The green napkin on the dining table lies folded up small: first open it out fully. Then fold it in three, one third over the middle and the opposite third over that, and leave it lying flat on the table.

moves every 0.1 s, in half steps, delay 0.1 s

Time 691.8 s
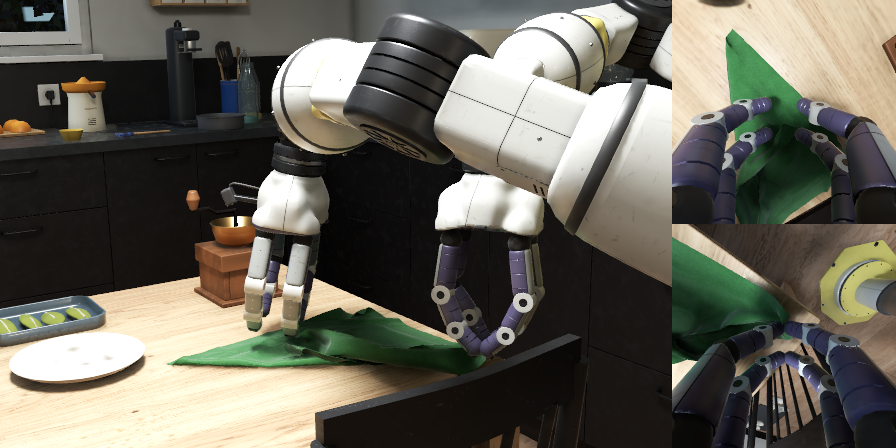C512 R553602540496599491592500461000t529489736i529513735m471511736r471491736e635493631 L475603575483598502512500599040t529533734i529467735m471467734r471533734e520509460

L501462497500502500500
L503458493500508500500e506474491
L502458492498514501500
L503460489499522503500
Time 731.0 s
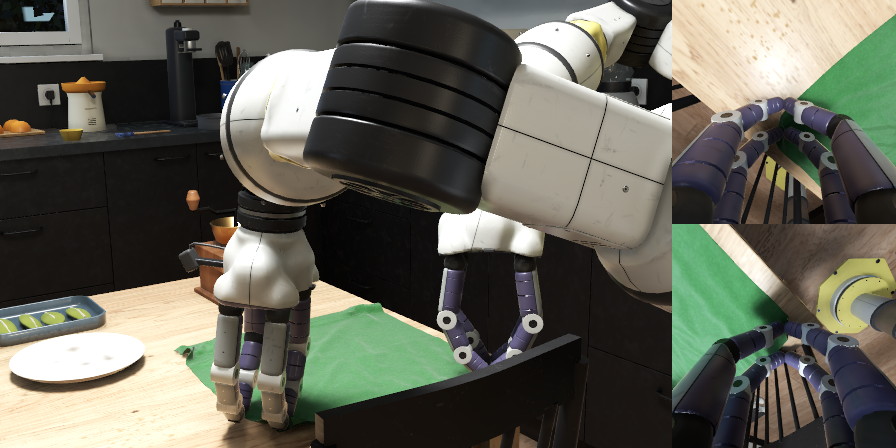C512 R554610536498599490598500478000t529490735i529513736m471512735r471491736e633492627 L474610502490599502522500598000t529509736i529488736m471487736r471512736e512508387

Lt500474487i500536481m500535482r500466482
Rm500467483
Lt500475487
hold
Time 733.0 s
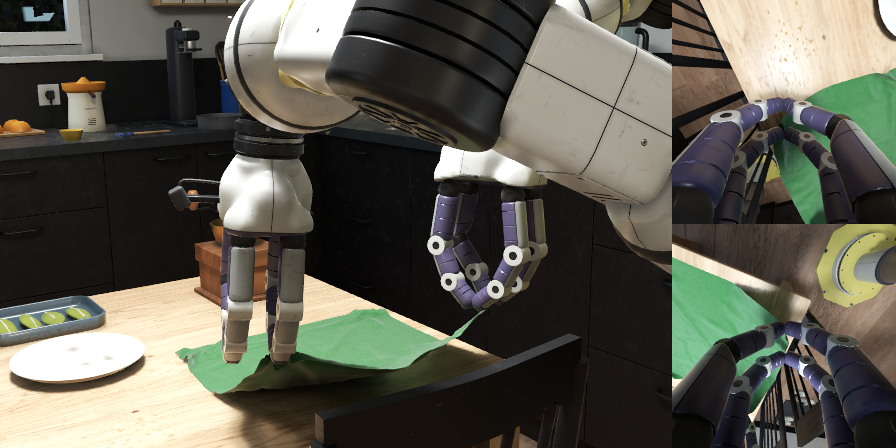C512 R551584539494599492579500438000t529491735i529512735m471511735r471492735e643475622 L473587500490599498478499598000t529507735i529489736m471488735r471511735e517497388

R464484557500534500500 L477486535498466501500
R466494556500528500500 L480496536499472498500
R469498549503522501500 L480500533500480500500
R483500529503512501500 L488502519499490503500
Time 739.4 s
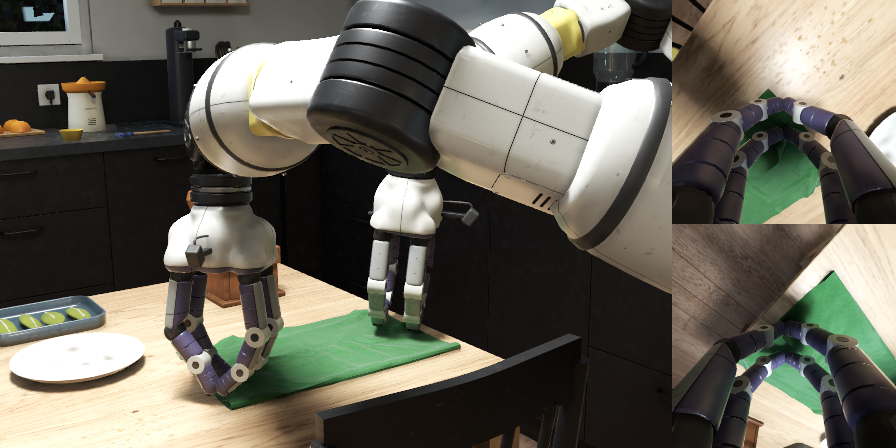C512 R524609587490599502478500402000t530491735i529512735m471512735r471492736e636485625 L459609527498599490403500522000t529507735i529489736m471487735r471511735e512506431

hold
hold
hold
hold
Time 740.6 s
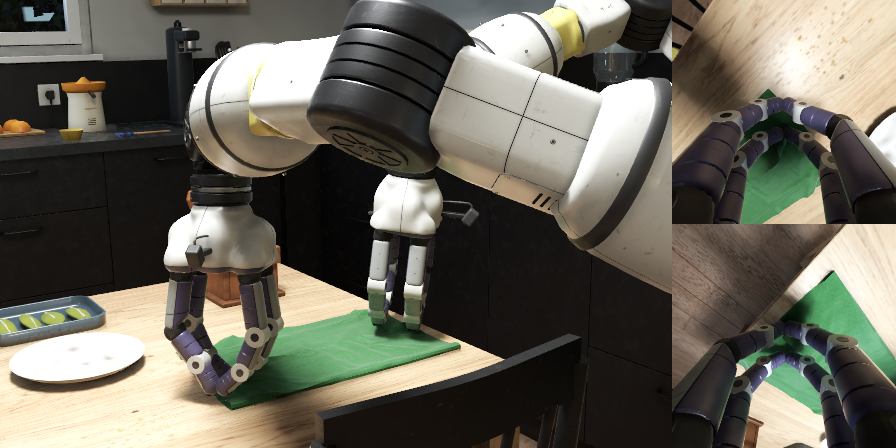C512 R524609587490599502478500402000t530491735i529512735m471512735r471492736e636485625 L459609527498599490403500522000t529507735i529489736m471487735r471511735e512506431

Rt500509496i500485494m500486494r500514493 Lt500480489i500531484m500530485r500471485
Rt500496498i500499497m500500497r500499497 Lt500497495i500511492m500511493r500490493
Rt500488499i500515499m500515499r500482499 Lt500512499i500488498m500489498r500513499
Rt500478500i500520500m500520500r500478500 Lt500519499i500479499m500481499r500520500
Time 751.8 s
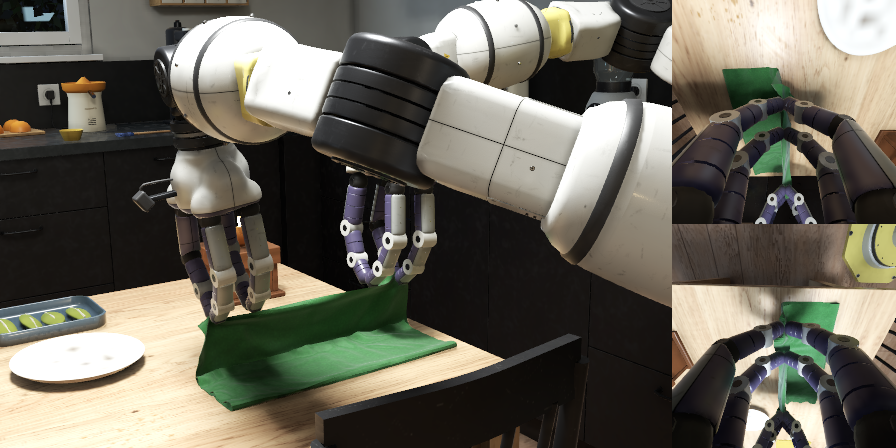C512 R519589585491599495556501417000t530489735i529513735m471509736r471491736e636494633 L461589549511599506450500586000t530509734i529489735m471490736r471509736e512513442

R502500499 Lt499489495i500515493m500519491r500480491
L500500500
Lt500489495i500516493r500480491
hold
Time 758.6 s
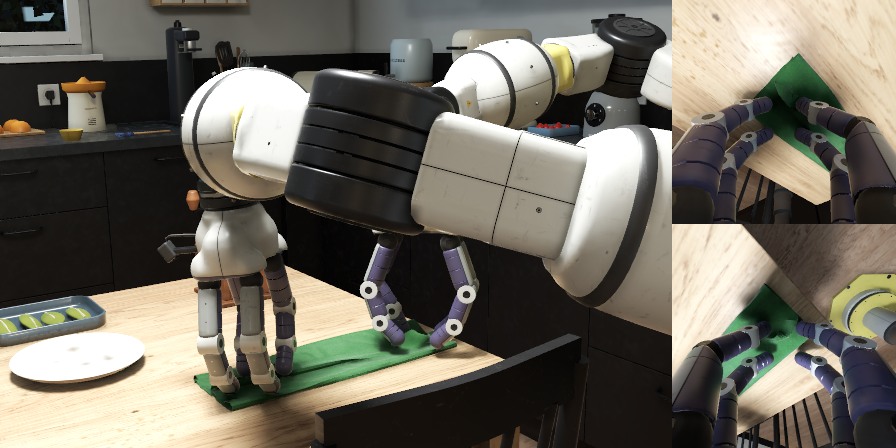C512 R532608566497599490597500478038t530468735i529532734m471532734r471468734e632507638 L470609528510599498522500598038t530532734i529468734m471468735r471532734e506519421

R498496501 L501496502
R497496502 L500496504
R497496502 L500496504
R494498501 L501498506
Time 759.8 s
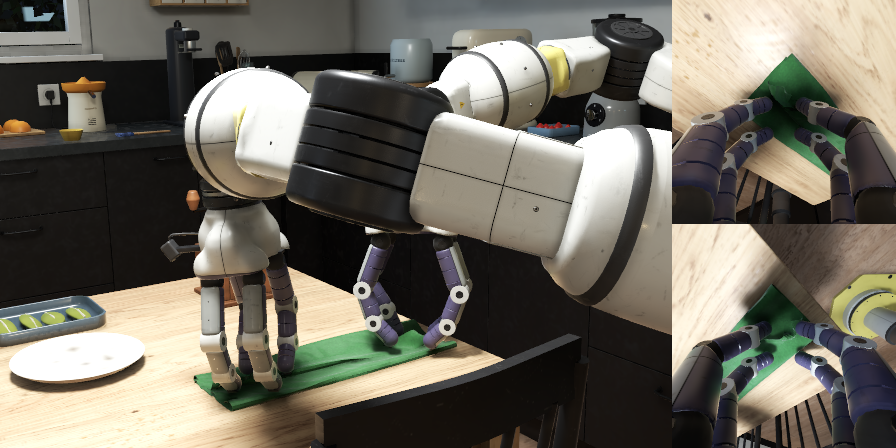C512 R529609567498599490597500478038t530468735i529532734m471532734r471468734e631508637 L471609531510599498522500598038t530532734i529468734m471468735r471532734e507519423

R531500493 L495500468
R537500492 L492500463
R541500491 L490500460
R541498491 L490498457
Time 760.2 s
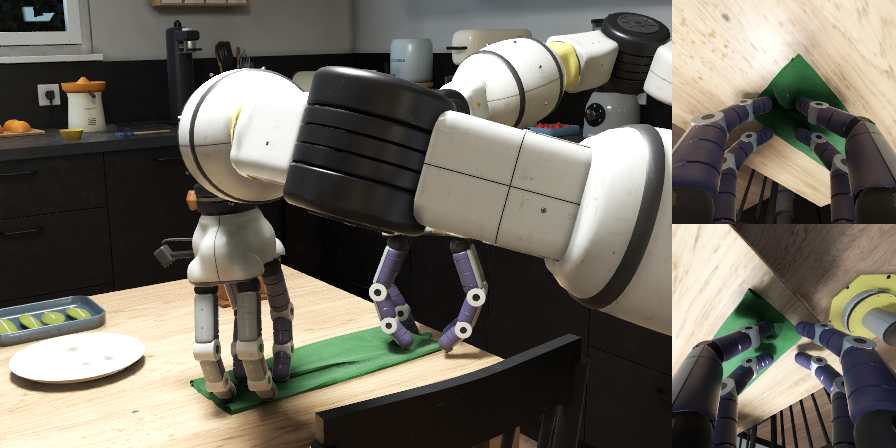C512 R536609565497599490597501477038t530468735i529532734m471532734r471468734e634505639 L469609524509600498522500598038t530532734i529468734m471468735r471532734e506518418

R541498491 L490498457
R543500490 L491500459
R540500490 L490502460
R537498492 L491500461
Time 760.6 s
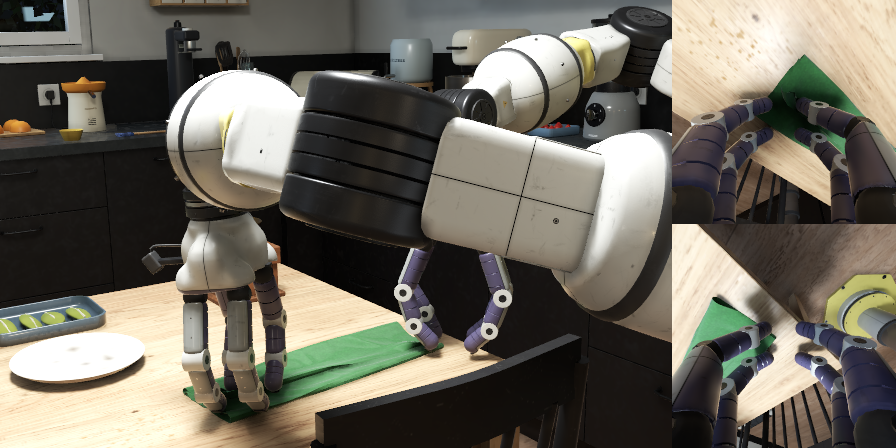C512 R546609563496599490597502477038t530468735i529532734m471532734r471468734e639502643 L467609514510600498522499598038t530532734i529468734m471468735r471532734e506519409

R529490494 L493490469
R519476496 L497474483
R511460498 L497460490e506478499
R509450499 L497450490e508470502
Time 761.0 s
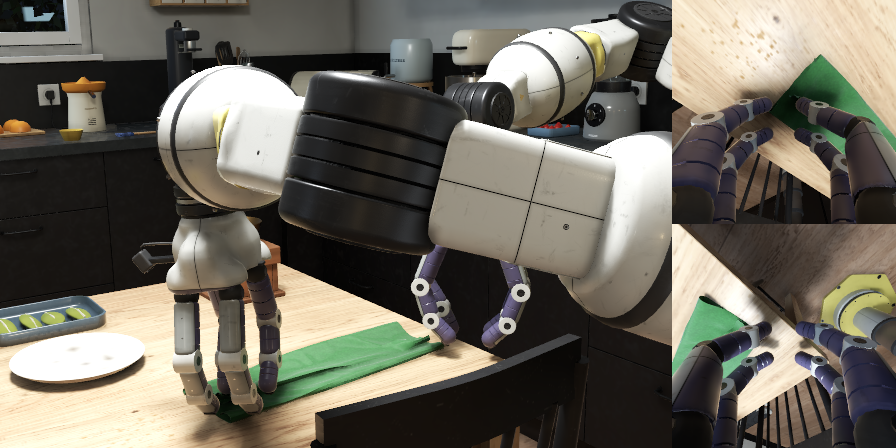C512 R551606562496599490597501478038t530468735i529532734m471532734r471468734e643500645 L466606509510599499522499598038t530532734i529468734m471468735r471532734e506519403

R510444501 L497444490
R510442501 L495442491
R508444502501500497500e512474493 L494444494
R505452501e508476490 L497450495
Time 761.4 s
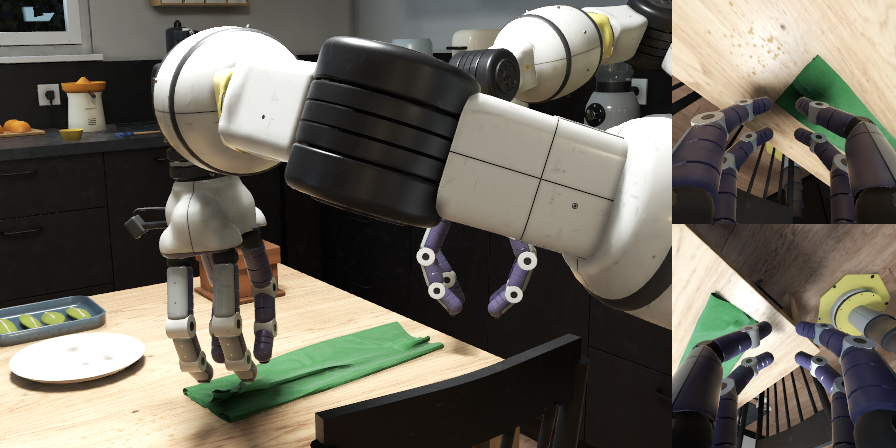C512 R553593562497599490597501478038t530468735i529532734m471532734r471468734e646495645 L465593507510600498522499598038t530532734i529468734m471468735r471532734e508513402

R504468500e505484492 L496468498
R502488499 L497486499
hold
hold
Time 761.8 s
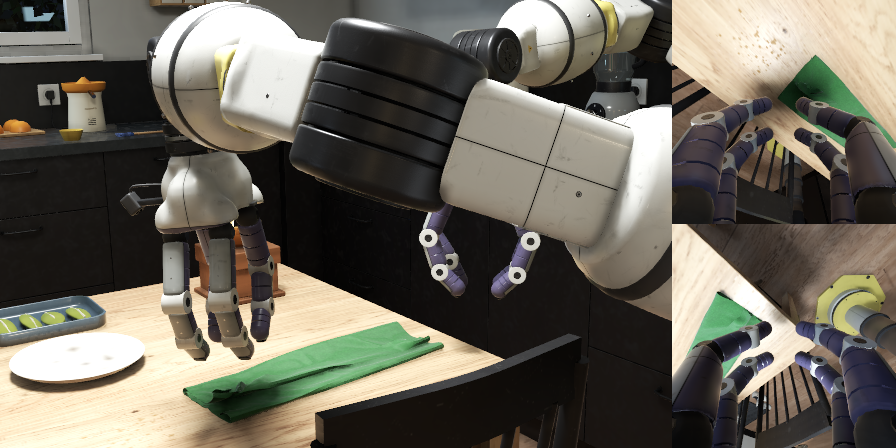C512 R554588562497599490597500478038t530468735i529532734m471532734r471468734e648491644 L464587506510599498522500598038t530532734i529468734m471468735r471532734e509510403

hold
hold
hold
R500498500 L502500499
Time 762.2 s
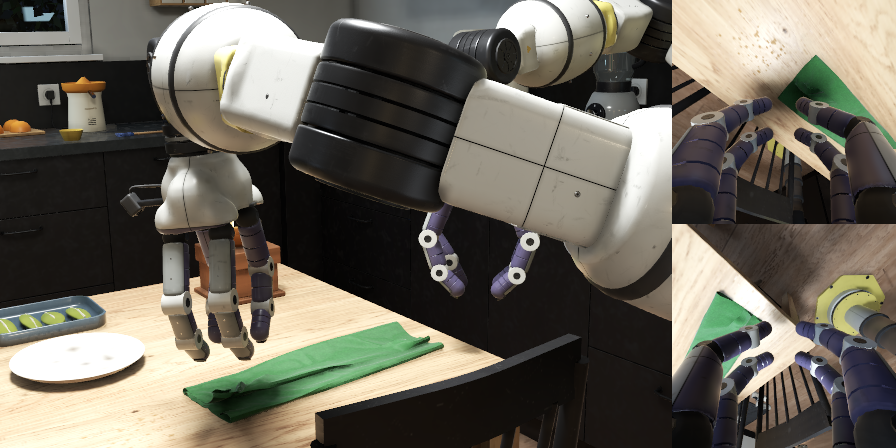C512 R554588562498599490597500478038t530468735i529532734m471532734r471468734e648491643 L464588506510599498522500598038t530532734i529468734m471468735r471532734e509510403

hold
hold
hold
R497500502t500501500m500499500r500501500 L499500503500498500500t500499500m500502500r500499500
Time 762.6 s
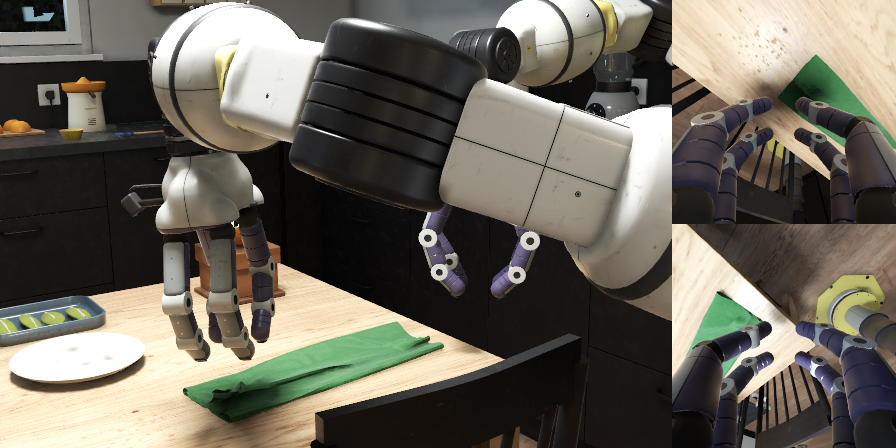C512 R554587562498599490597500478038t530468735i529532734m471532734r471468734e648491643 L465587506510599498522500598038t530532734i529468734m471468735r471532734e509510403

R484500505502508499500t500512500i500489500m500488500r500512500 L499500517500486500500t500488500i500511500m500513499r500488500
R467500508502518499500 L498502532499472503500m500513500
R455502511504526500500t500506500i500489500m500489500r500511500 L497504537500466504500t500494500i500511500m500506500r500490500
R451504516504528500500t500503500i500495500 L497504537500466504500t500497500i500505500m500504500
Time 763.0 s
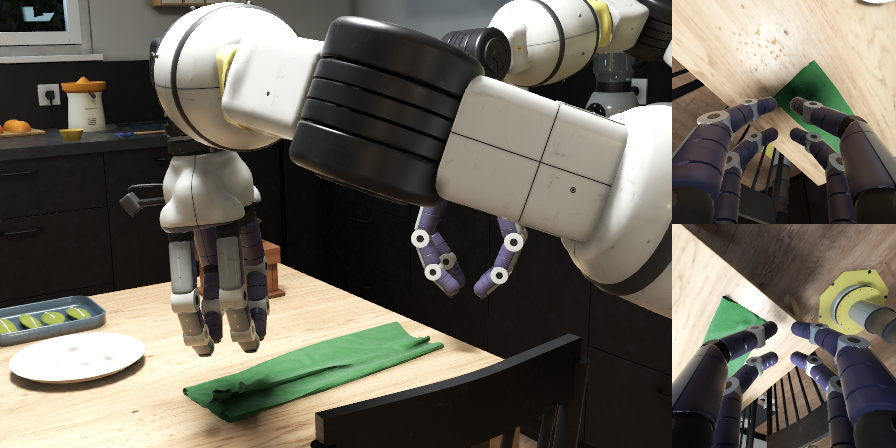C512 R549587563498600491595499469018t530479735i529523734m471522735r471478735e646491642 L464588511509600499508500600018t530521735i529477734m471479735r471522735e509510406

R450504514504528500500t500502499i500498499m500498499r500502499 L497504537500468504500i500501499m500503499r500498499
R445508517504530500500t500508498i500493497m500493497r500507497 L496506540501468506500t500493498i500506497m500509497r500493497
R446510514507530500500t500502499i500497499m500497499r500503499 L497510537501468506500t500498499i500504499m500504499r500496499
R446512514507530500500t500504499i500493498m500493498r500507498 L498510536500466504500t500495498i500508498m500507498r500492498e506488525
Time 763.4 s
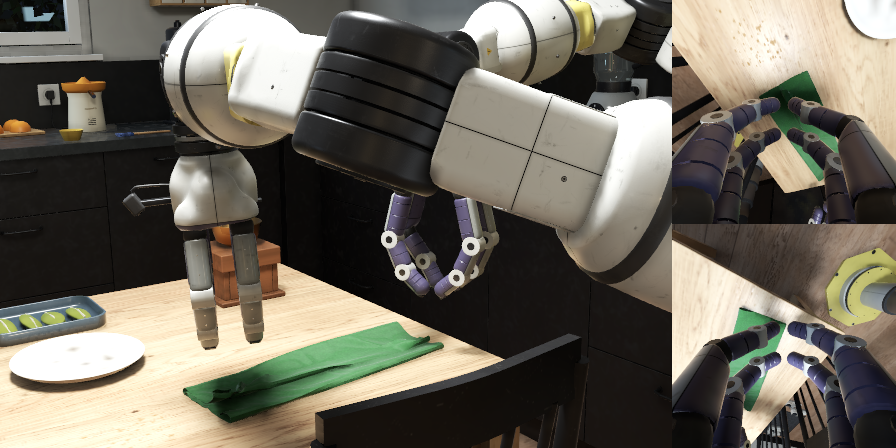C512 R538589567499600494585498448007t530484733i529517733m471516733r471484733e639491635 L463589519506600500482501598009t530517734i529482733m471485733r471516733e509509412

R447516513505530501500t500497501i500503502m500504502r500496502 L498514536500466504500t500503501i500498502m500496502r500504502
R448522515505530501500 L497516534499468505500
R450528514505530501500 L497524530499468505500
R453532512504528500500 L498528527499468505500t500501501r500502501
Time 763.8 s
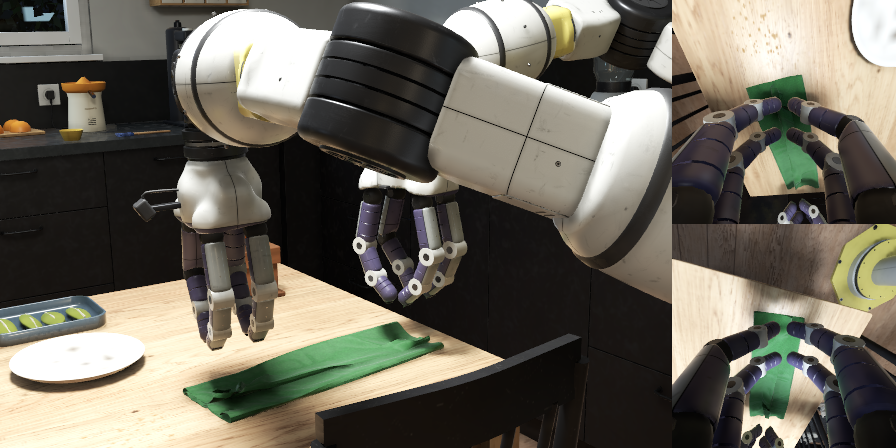C512 R527592570500600498571498430010t530482734i529518734m471518734r471482734e631493627 L463592527503600500457501590010t530519734i529482734m471483734r471518734e510507419

R462540511504518500500e473516472 L498530524500468504500
R470548509504508502500 L499534522500472504500
R480548505 L500542516500484504500
R488544503 L501548513
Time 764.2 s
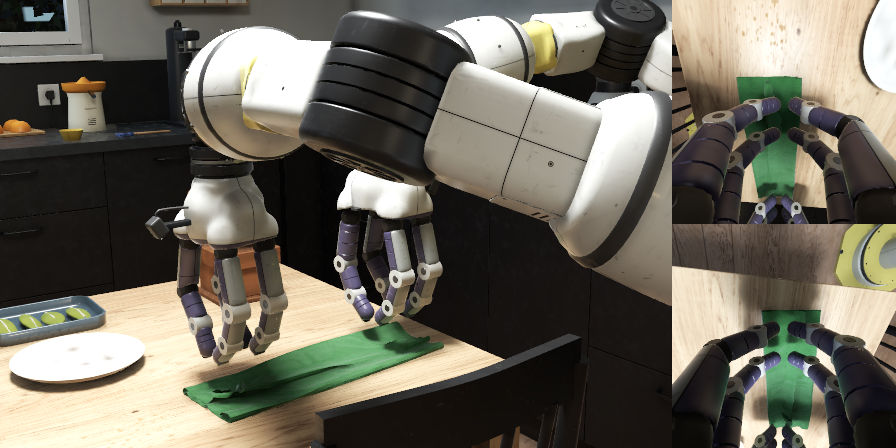C512 R519601572502600499562499422011t530481734i529518734m471519734r471481734e624498620 L462600532501600499438501578012t530519735i529482734m471482735r471519735e510509425

R497538502 L499546505
R498530501 L498538501
R498522501 L500526500e498504497
R500516500 L500518500
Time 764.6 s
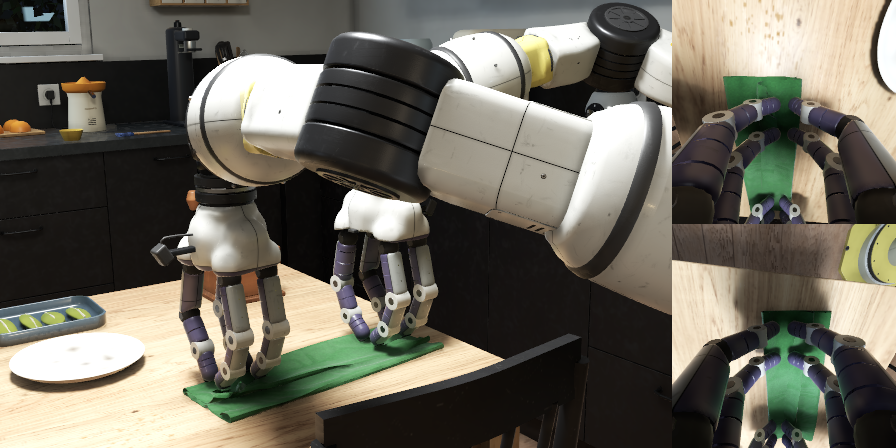C512 R518609573501600500563500422011t530481734i529518734m471519734r471481734e622502621 L462609533500600499438500578012t530519735i529482734m471482735r471519735e509513426

R500510500 L500510500
R500504500
Lm500499500
L500504500500498500500
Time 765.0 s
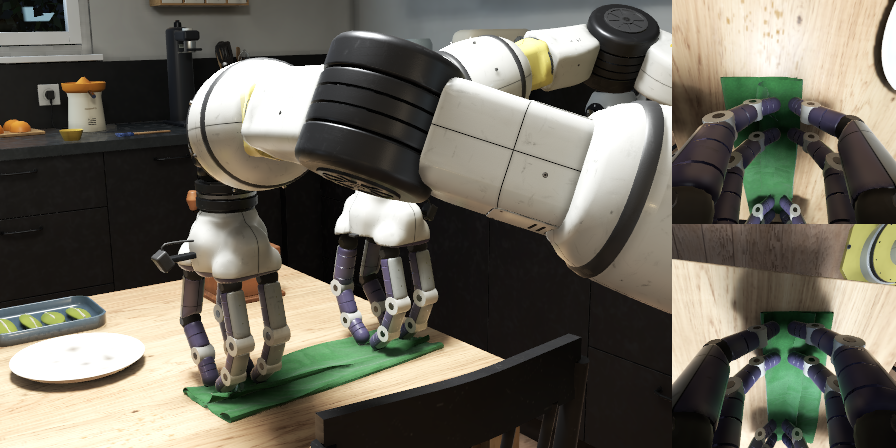C512 R518611573500600500563500422011t530481734i529518734m471518734r471481734e622503621 L462610533500600500438500578012t530519735i529482734m471482735r471519735e509513426

hold
hold
R502504499t500493500i500507500m500508500r500493500 L501504497t499506499i500494500m500493500r500507499
R504504495t500481500i500519500m500522500r500478500 L502504496t499520499i500482500m500479500r500521499
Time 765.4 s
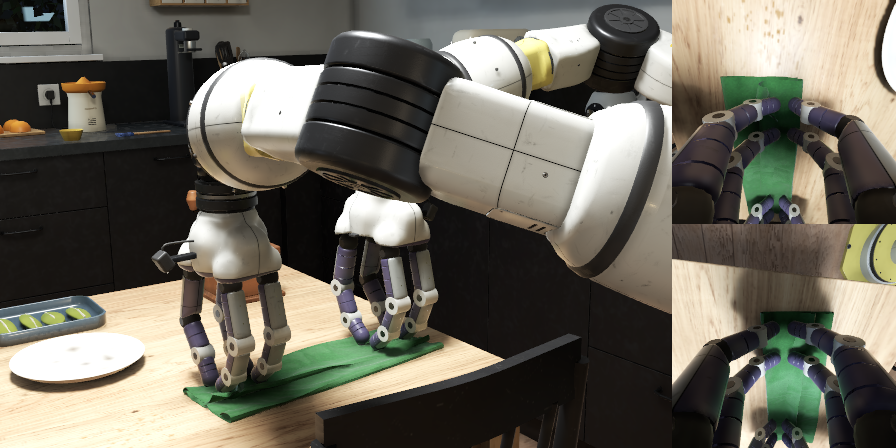C512 R518611573500600500563500422012t530481734i529519734m471519734r471481734e623503621 L462610533500600500437500578012t530519735i529482734m471481734r471519735e509513426

R506504494t500470500i500533500m500538499r500463499 L504504495t500533499i500471500m500463499r500537499
R504502495t500469500i500534500m500538499r500462499 L506502494t500540499i500462500m500451498r500547498
R504504495t500475499i500528499m500530498r500470498 L506504494t500522500i500466499m500457497r500529499
R504504495t499484499i500518499m500515499 L503504493t500507501i500473499m500470497r500507501
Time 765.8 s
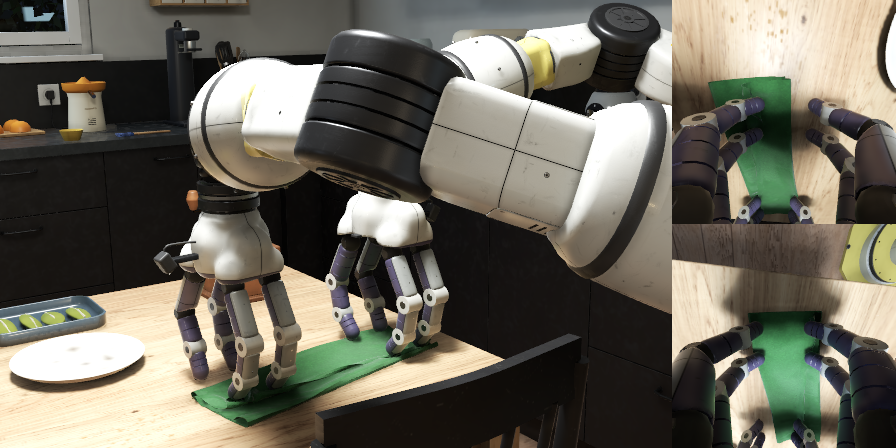C512 R519611572500600500563500422074t530450734i529550734m471555733r471446733e623502621 L463611532500600500437500578083t529558733i529449734m471440733r471560733e509512425

R504502495t500503500i500495500m500494500r500505500 L503502493t500497501i500482499m500493500r500494502
R504502495t500519499i500475498m500475499r500525499 L503502493i500490500m500513503
R504500495t500529496i500461493m500462495r500539495 L506502494i500497500m500519503r500495500
R504502495t500524495i500466492m500466494r500535493 L506502494i500509501m500515502r500496500
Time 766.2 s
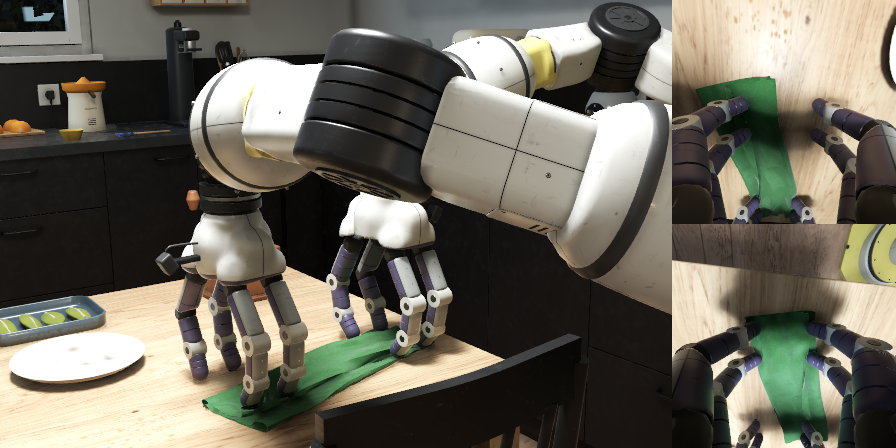C512 R520611570500600500563500422062t529455733i529543732m471548732r471453732e623502621 L464611531500600500437500578104t529558734i529428733m471430733r471560735e509512423

R504500495t500516497i500478495m500478496r500522495 L504502495i500512501m500512501r500498500
R504500495t500507501i500494501m500494501r500506501 L501504495i500512501m500509501
R503500493t500501503i500503504m500504503r500497504 L501504495m500507501
R503500493t500498503i500506505m500507504r500494505 L504504495m500505501r500501500
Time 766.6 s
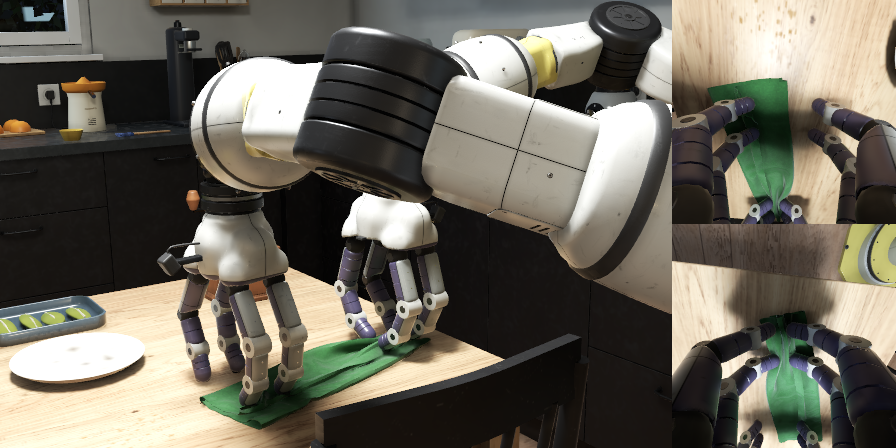C512 R520611569500600500563500422016t529475730i529517727m471522729r471479728e623501621 L465611530500600500437500578093t529558734i529440734m471443734r471557734e509512422

R504500495t500498502i500505504m500506503r500495503 L504504495
R502500496t500499502i500505503m500504503r500495503 L502504496
R502502496t500499502i500504502m500504502r500496502 L502504496m500500501
R504502495r500496502 L504504495m500498500
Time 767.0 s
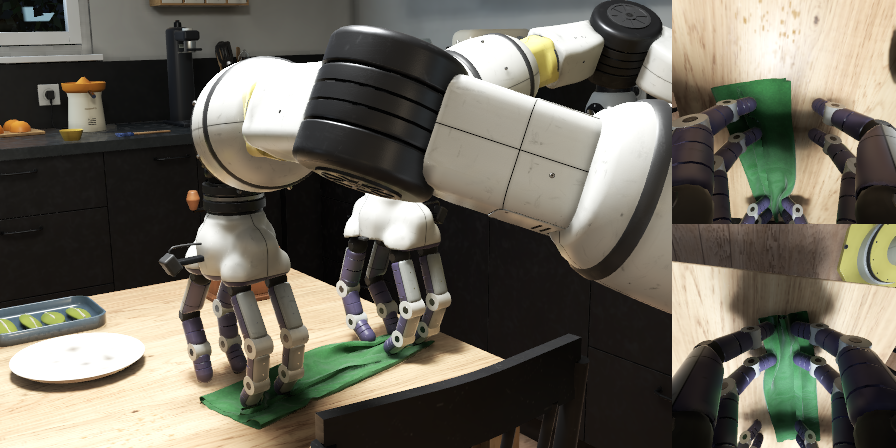C512 R521611568500600500563500422025t529473733i529524732m471529733r471473732e623501621 L466610529500600500437500578091t529558734i529442734m471447735r471558734e509512421

R506502494i500502501m500502501 L506504494m500497500
R504504495 L504504495m500495500
R502504496m500501501 L503504493m500495501
R502504496i500501501m500501501r500499501 L503504493m500495501
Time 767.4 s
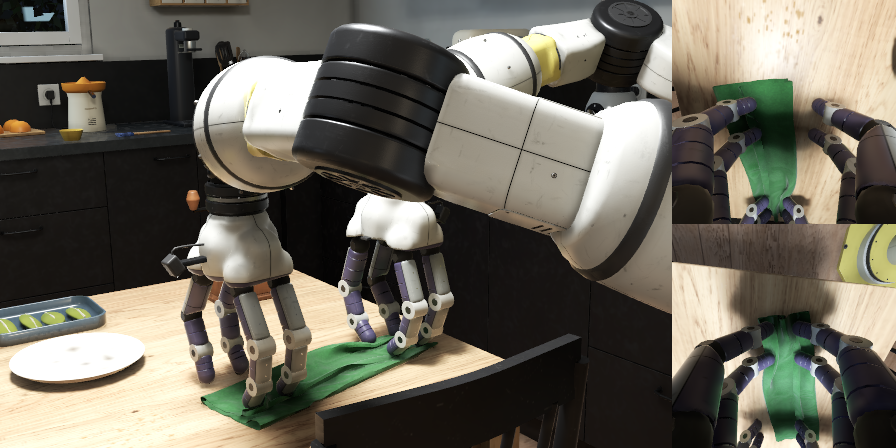C512 R522611567499600500563501422028t529472734i529526734m471531734r471470733e624500621 L466610528500600500437500578091t529558734i529442734m471446734r471558734e509511419

L506504494m500494501
L506504494
Rm500501500 L503504493m500494500
L503504493
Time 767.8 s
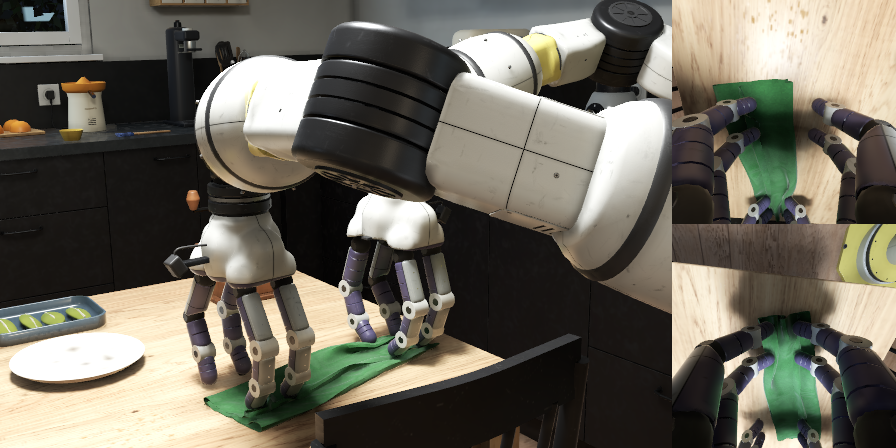C512 R522610567499600500563501422029t529472734i529527734m471531734r471470734e624500621 L467610527500600500437500578091t529558734i529442734m471443735r471558734e509511418

L504504495
L504504495m500497501
hold
Lm500498501
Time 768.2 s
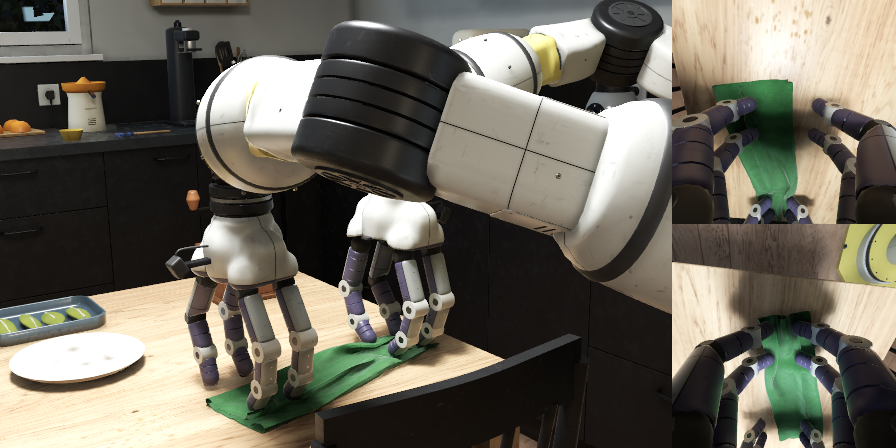C512 R522610567499600500563500422029t529472734i529527734m471532734r471470734e624500621 L468610526500600500437500578091t529558734i529442734m471441734r471558734e509511416

hold
hold
R500502500491500494500i500501500 Lm500499501
R498500504486500488500t500499500i500502500
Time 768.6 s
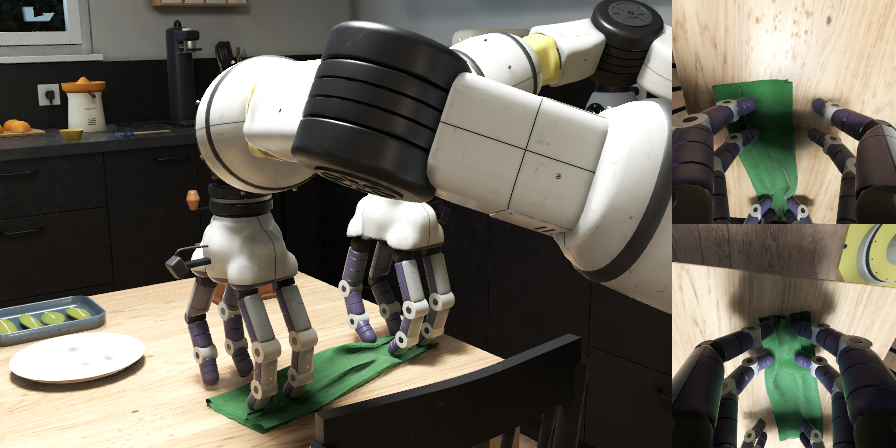C512 R522610567500600500563500422029t529472734i529527734m471532734r471470734e624500621 L468610526500600500437500578091t529558734i529442734m471441735r471558734e509511416

R495502510489500490500t500498500i500503500m500499500
R490502511i500503500m500498500
R487502513t500498501
R484504517t500498501r500499501 Lm500499500
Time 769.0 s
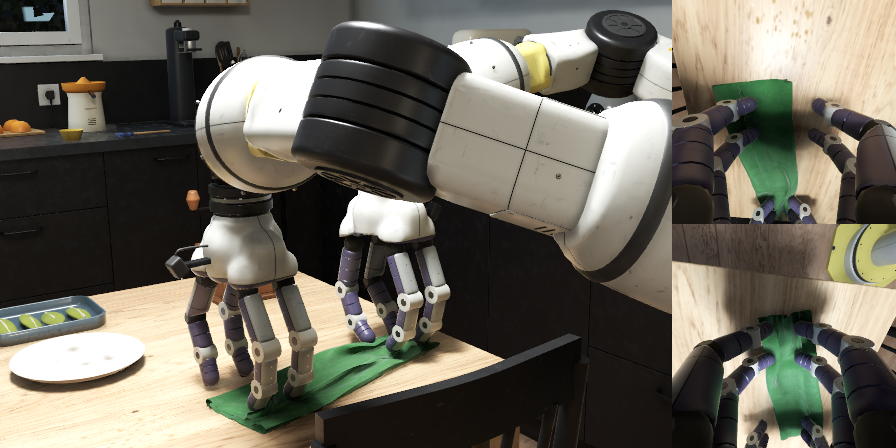C512 R521610568505600493562492422034t529471734i529530734m471531734r471470734e622505623 L468610526500600500437500578091t529558734i529442734m471441735r471558734e509511416

R484504517r500499501
R484504517 L500502500
R488504514r500498501 L499486498
R492500510 L499468498m500500501
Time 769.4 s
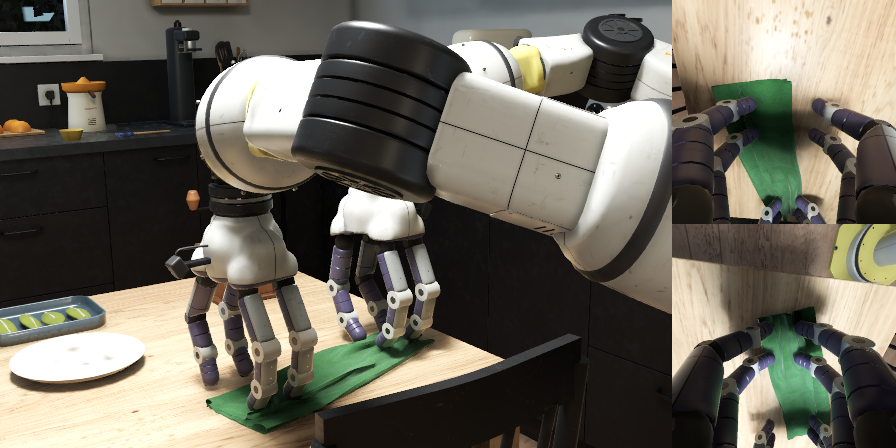C512 R518610572505600493562491422034t529471734i529530734m471530734r471471734e621507622 L468610526500600500437501578091t529558734i529442734m471441735r471558734e509511416

R497486507500500500500 L499460498501490502500m500501500
R499472503500502500500 L499466498498478501500
R499464503501510502500 L498476497497470502500
R502466503500520504500t500501500r500500499 L498480497497466502500
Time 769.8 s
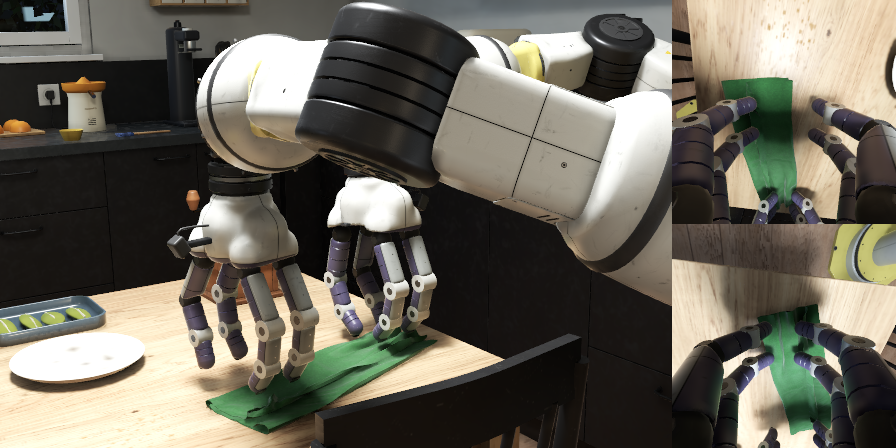C512 R517606573505600493561491421036t529469735i529530734m471530734r471469735e621506622 L468603525499600499429500570091t529558734i529442734m471442735r471558734e510507415

R504472502500528504500e523464507 L497480495497466502500e512474512
R505476501501532506500r500501500 L495480496495466503500e511476514
R505478501501532506500 L497480495495466503500e510480513
R505478504501532506500 L497482495497468502500e509482511
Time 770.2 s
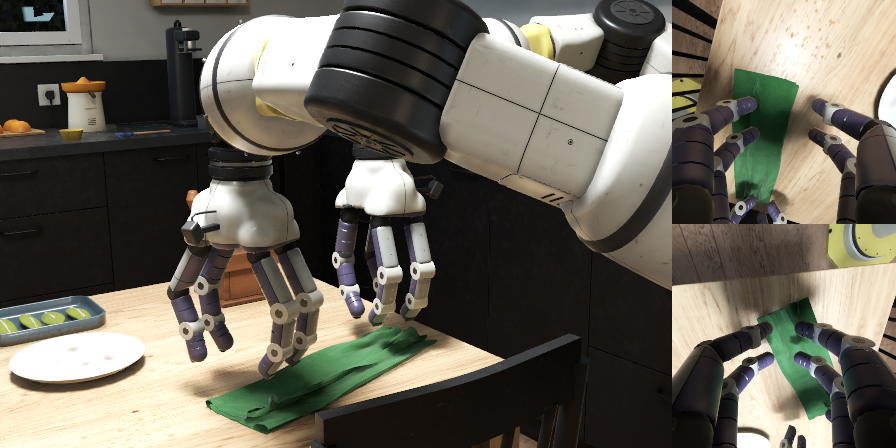C512 R517600573499600494543495410035t529470735i529530734m471530734r471469735e625499623 L467598524498600496413500549091t529558734i529442734m471442735r471558734e512503418

R506478506501532506500 L494482494497468502500
R508478505501530506500 L495482491496466500500
R506480506501530506500 L494484490496466500500
R507480508502530503500 L492484491494468501500
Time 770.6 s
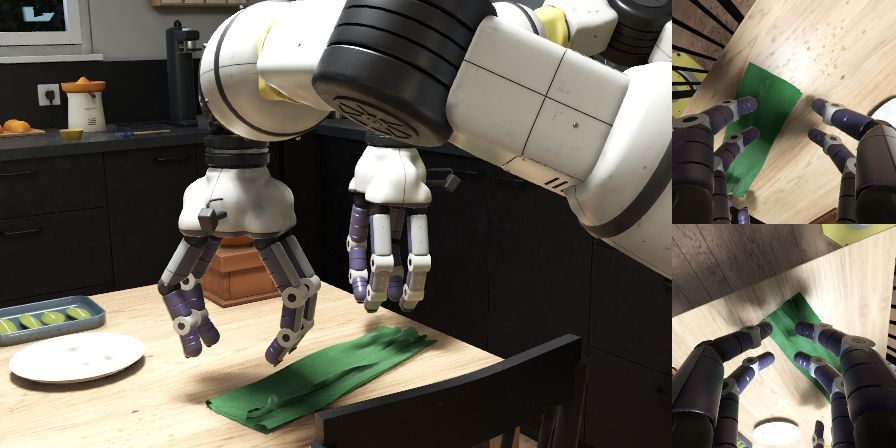C512 R519595575493600496520498402035t529470735i529530734m471530734r471470735e630491624 L466594522498600493403500524091t529558734i529442734m471442735r471558734e514499420

R507478508502532503500 L492486491494468501500
R509484506502530503500 L492486491496470500500
R505490504502518503500 L496494493497480499500
hold
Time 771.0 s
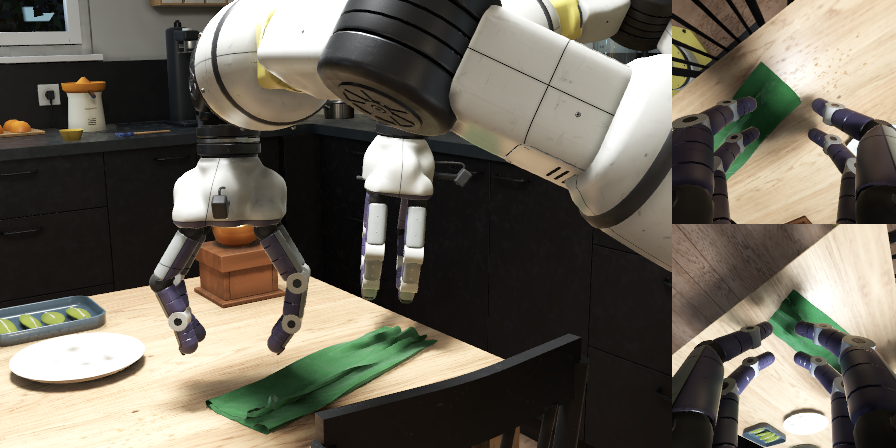C512 R520592576489599500497500400035t529470735i529530734m471530734r471470735e635484622 L464591520500600490400500500091t529558734i529442734m471442735r471558734e515497422

hold
hold
R495506503t500498500i500501500m500502501r500498500 L498506501503502501500t500494500i500506500m500506499r500494500
R490512503502496499500 L496512505507500500500t500488500i500512500m500512499r500488500
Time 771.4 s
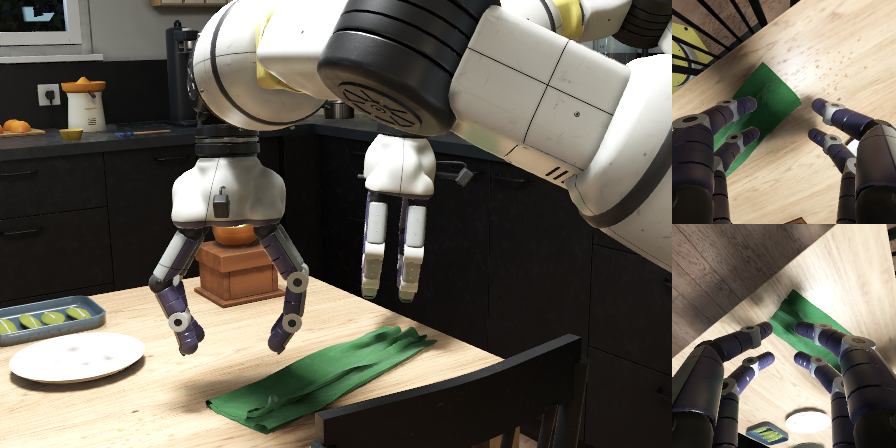C512 R520591576489599500497500400035t529470735i529530734m471530734r471470735e635484622 L465591520500599490400500499091t529558734i529442734m471442735r471558734e515497422

R487516506 L494518506509500499500t500488500i500512500m500512500r500488500
R486518504500496500500 L497518507512500500500t500488500i500512500m500511500r500488500
R487520506500496500500 L498520508512500500500t500488500i500512500m500511500r500488500
R489524505500494500500 L497522507513500502500t500488500i500512500m500512500r500488500
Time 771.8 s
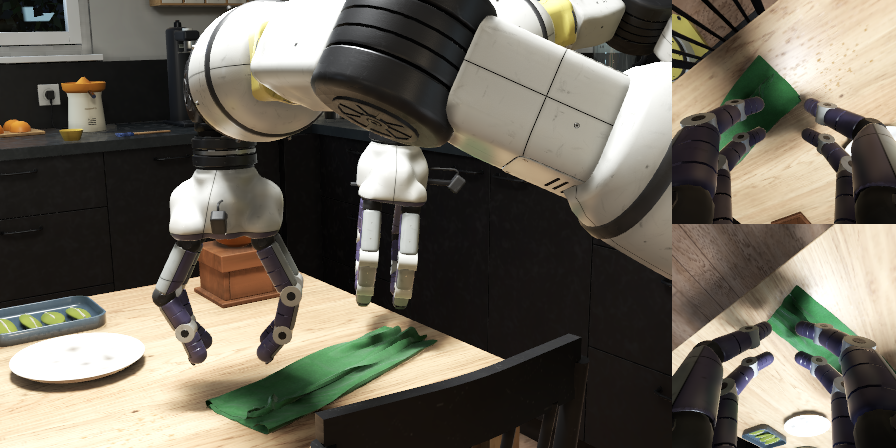C512 R517595578490599500499500400038t529468735i529531734m471532735r471468735e633486622 L464595521500600497400500499061t529543734i529456734m471456734r471544734e514499419

R488526503500494500500 L496526505514500501500t500495500i500510500m500511500r500490500
R488528503500494500500 L498524504516500500500t500495500i500505500m500504500r500495500
R490526503501496502500 L497524502516500500500t500499500i500501500r500499500
R492526502501496502500 L498524501513500499500t500494498i500506498m500505498r500494498e495512465
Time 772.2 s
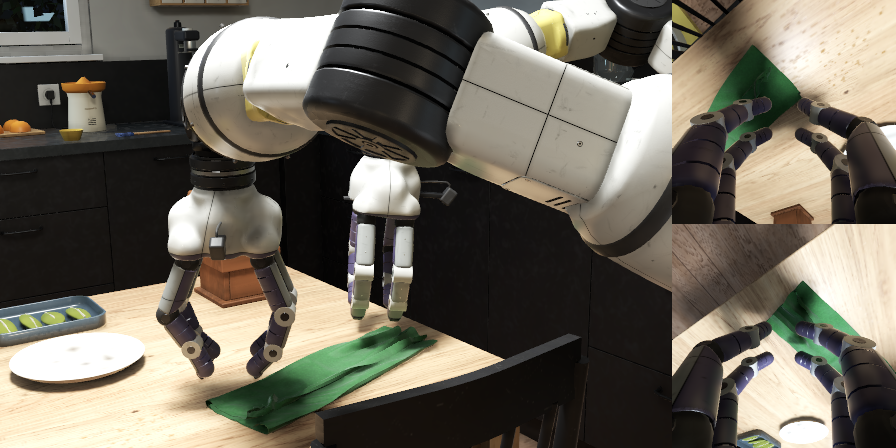C512 R514601578490600499504500400038t529468735i529531734m471532735r471468735e630491622 L463601523500600506400500500041t529533734i529467734m471466734r471533734e512503412

R496524500 L500522500509500499500t501500500i500501500m500501500r500499500
R497524502 L501520502506500499500t500496499i500506499m500506499r500494499
R497520502 L498522501t500493498i500510497m500510497r500490497
R498518501 L498520501t500502501i500499501m500498501r500501501
